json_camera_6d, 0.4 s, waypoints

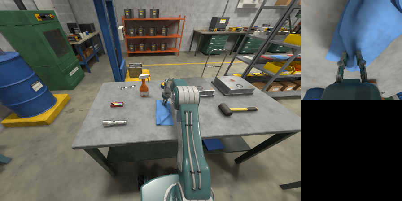R 119 28 880, -11 78 62, -84 27 -48, 20. Base. Head -8 42. Camera 630, 0 -74 -67
{"arm": {"position": [0.119, 0.028, 0.880], "rotation": [0.536, 0.571, -0.622, -0.838, 0.268, -0.476], "gripper": 0.020}, "base": [0.000, 0.000, 0.000], "head": [-0.140, 0.733]}

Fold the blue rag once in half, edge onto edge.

{"arm": {"position": [0.112, 0.031, 0.877], "rotation": [0.536, 0.569, -0.624, -0.840, 0.283, -0.463], "gripper": 0.006}, "base": [0.000, 0.000, 0.000], "head": [-0.140, 0.733]}
